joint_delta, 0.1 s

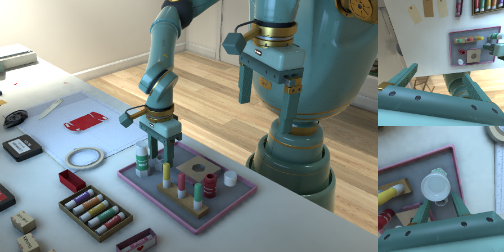R joints 82 -11 -103 50 -122 85 -157, 509 76 770, 0 0 -100, 28 -96 0, 50. L joints -18 126 21 120 135 -77 62, 412 338 1012, 0 0 -100, 0 -100 0, 110. Torso joints 292. Camera 765 790 1297, -37 -79 -50, -91 42 1

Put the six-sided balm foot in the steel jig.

R500499500497501501498492
